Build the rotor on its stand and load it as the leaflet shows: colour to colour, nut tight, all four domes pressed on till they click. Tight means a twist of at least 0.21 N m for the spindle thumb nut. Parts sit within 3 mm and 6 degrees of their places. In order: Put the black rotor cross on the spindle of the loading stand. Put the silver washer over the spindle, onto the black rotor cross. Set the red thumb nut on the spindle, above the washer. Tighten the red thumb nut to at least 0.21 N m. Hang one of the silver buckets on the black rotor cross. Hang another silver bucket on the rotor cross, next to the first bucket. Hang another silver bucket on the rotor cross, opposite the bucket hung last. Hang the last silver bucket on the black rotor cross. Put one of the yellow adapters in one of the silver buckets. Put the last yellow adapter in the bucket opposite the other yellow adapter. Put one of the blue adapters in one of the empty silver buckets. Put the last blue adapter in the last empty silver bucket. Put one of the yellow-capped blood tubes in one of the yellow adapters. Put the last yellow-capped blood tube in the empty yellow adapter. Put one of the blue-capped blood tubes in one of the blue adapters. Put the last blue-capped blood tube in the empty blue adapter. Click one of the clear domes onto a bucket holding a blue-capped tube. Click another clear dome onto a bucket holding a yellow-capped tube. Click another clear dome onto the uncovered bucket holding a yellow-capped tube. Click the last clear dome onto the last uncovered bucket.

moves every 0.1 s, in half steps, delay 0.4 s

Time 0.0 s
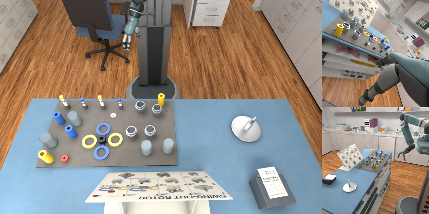C556 R470669475501600500449500414096t515488623i521606624m504606625e459538465

hold
R493486487
R481466466502498500500
R473444448504498500500
R471426440506498497500
R473414440506498497500
R475406444504498498500
R475402448504498498500
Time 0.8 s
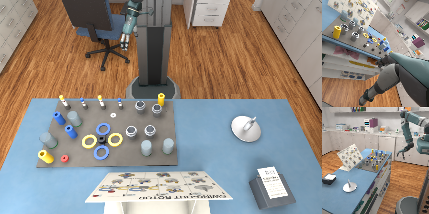C556 R467664470501600501450501414096t515488623i521606624m504606625e461532467

R477402450
R477402450
R480404452
R482402453500500498500
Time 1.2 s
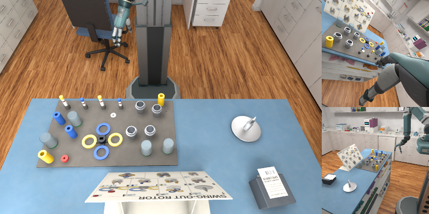C556 R461645458502600504451505413096t515488623i521606624m504606625e469505480

R482402453
R480402452
R477404450
R478418458500498502500
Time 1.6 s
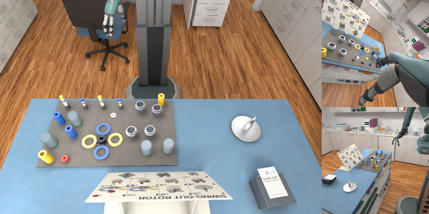C556 R456623447503600505451506413096t515488623i521606624m504606625e479488497

R481436468
R488460479
R495484490
hold
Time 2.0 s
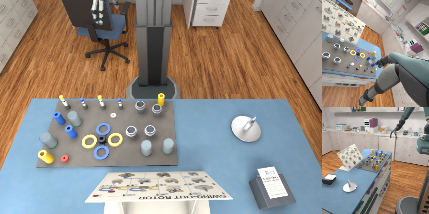C556 R452602437503600505452506413096t515488623i521606624m504606625e487481510

hold
R500500500
B500500495
B500500484
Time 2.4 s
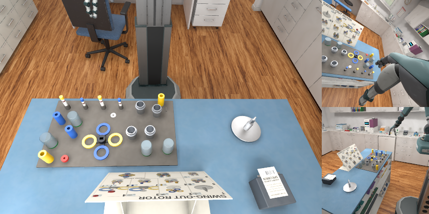C556 R450595434503600505452506412096t515488623i521606624m504606625e488479514

B500500467
R498500500 B500500452
B500500441
R498500500 B500500434
B500500431
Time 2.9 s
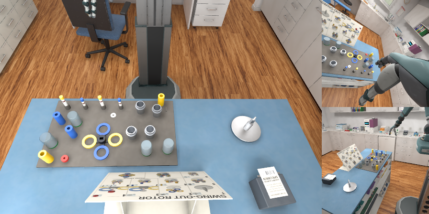C556 R447595435503600505451505413096t515488623i521606624m504606625e488479514

B500500432
B500500437
R500500502 B500500447
B500500460
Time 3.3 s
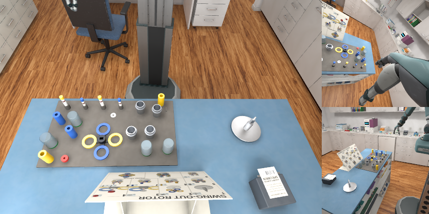C556 R428595445504600504437506423096t515488623i521606624m504606625e482479516

R500500500 B500500475
B501500490
R502500498 B509500499
B523500501
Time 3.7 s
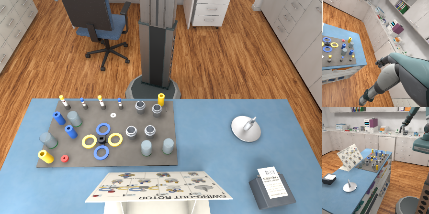C556 R409595461504600503423506436096t515488623i521606624m504606625e475479521

B537500501
B548500501
B556500500
B558500500
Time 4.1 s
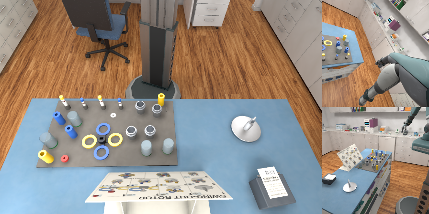C556 R405595464504600503420505440096t515488623i521606624m504606625e473479520

B556500500
B549500500
B539500500
B526500500
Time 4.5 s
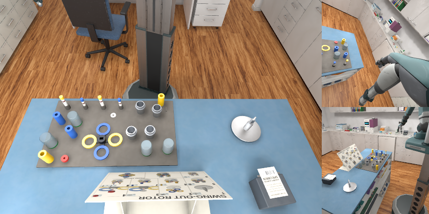C556 R398595445504600503421505439096t515488623i521606624m504606625e467479502

B511500501
B502500509
B499500525
B499500542
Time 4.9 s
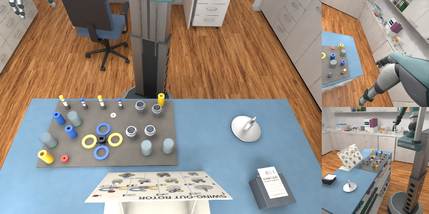C556 R390596424505600504421506439096t515488623i521606624m504606625e459479482

R501502494500498502500 B500500555
B500500563
R502498502500500500500 B500500567
B500500566
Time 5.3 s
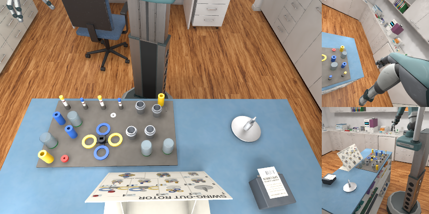C556 R393595420504600503423505437096t515488623i521606624m504606625e459479478

B500500558
B500500546
B500500531
R498500500 B500500514
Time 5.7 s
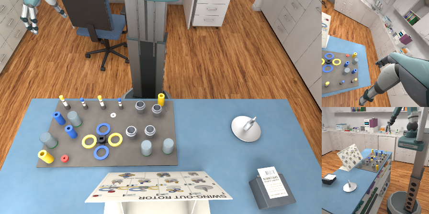C556 R411595404503600504436505424096t515488623i521606624m504606625e465479475

hold
R498500500
hold
hold
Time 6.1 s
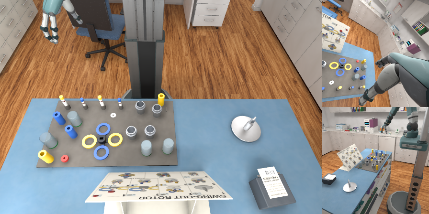C556 R427595395503600504447505415096t515488623i521606624m504606625e470479472

hold
R500502500
R500508500e500508500
R500518500e500520500
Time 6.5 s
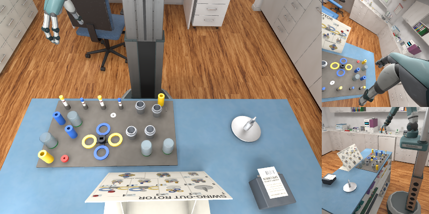C556 R427595395503600504448505415096t515488623i521606624m504606625e470479472

R500528500e500530502
R500538500e500538500
R500546500e498542498
R500554500e495544492
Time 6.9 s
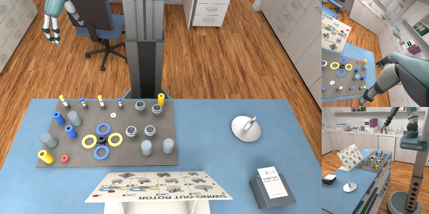C556 R427597395503600504448505415096t515488623i521606624m504606625e470480472

R500548500e497542494
R500540500e500540500
R500538500e500540502
R500538500e500540502
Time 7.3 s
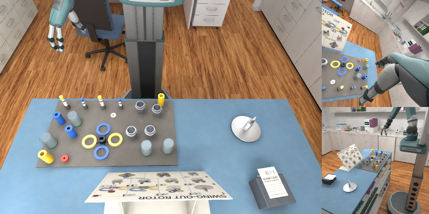C556 R427606395503600504448505415096t515488623i521606624m504606625e470488472

R498540500e500540500
R498538500e500540502
R500540500e500540502
R500542500e500542500
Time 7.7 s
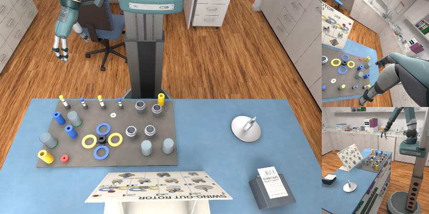C556 R427615395503600504448505415096t515488623i521606624m504606625e470497471

R500540500e500542500
R500540500e500540500
R500538500e500540502
R500542500e500542500
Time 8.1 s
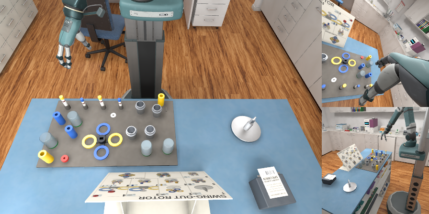C556 R427624395503600504448505415096t515488623i521606624m504606625e470506471

R500542500e500542500
R500542500e500542500
R500542500e500542500
R500542500e500542500
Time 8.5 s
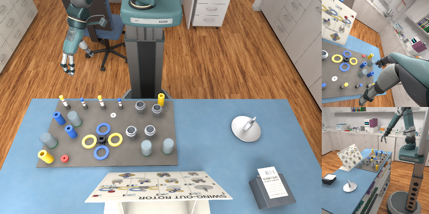C556 R427633395503600504448505415096t515488623i521606624m504606625e470515471

R500540500e500542500
R500538500e502540502
R500532500e503538506
R500524500e505534508
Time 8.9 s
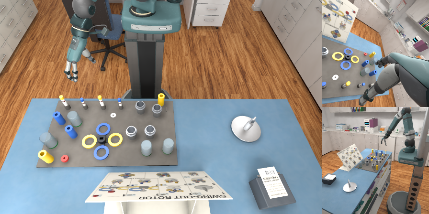C556 R427642395503600504448505415096t515488623i521606624m504606625e470524471

R500514500e503520506
hold
hold
hold
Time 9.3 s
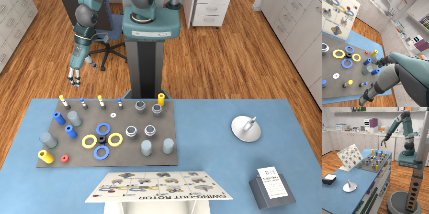C556 R427650394503600504448505415096t515488623i521606624m504606625e470533472

Ri499500500m500495500
Ri497500500m500471496
Ri495500500m501447477
Rm502449460
Ri497500500m502470456
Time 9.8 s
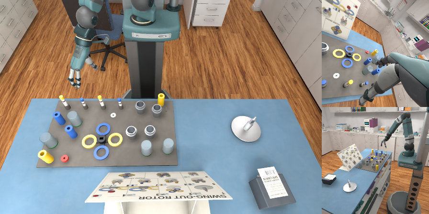C556 R427651394503600504448505415096t515488623i521606624m504606625e470535472

Rm501490472
hold
hold
R506512479500494502500
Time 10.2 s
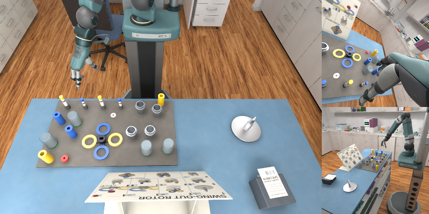C556 R427651394503600504448505415076t515488623i517604624m505554602e470535472

R512528457500486504500
R516550436501480506500
R521566426499478508500
R523574422499478508500
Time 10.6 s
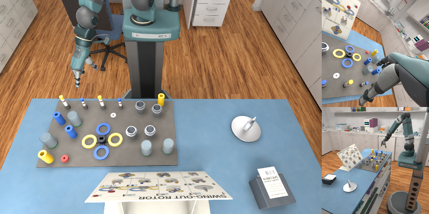C556 R427651394503600504448505415072t515488623i515605624m506544575e470535472

R525576421499478508500
R525576421499478508500
R525576421499478508500
R525576421499480508500
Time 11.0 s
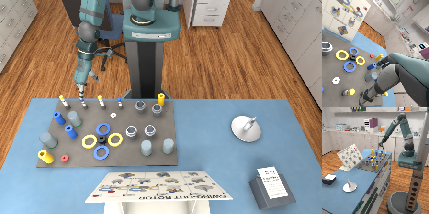C556 R429661382498600505459504409072t515488623i515605624m506544575e466541459

R525576421497482508500
R525576423497482508500
R524574428497482508500
R517566448499488506500
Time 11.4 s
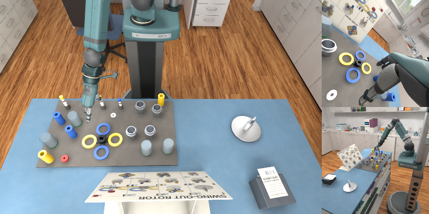C556 R434677366491599505475502403072t515488623i515605624m506544575e462553441

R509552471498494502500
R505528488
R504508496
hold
